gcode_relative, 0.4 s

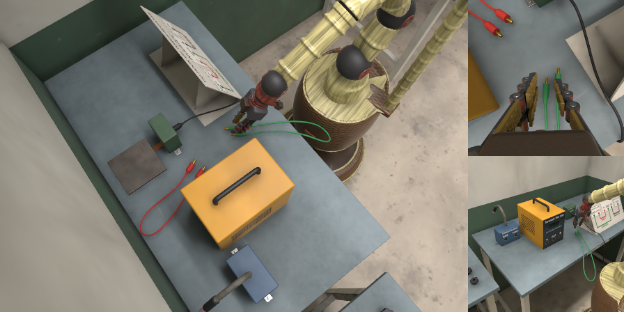R 480 -175 914, 33 -28 -90, -65 -76 -1, 29. Base. Camera 883 223 2136, -23 -25 -94, -66 75 -4

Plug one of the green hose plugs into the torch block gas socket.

G91 G1 X-11.8 Y13.6 Z-36.0 A4.7 B-4.1 C-5.1 S28.5
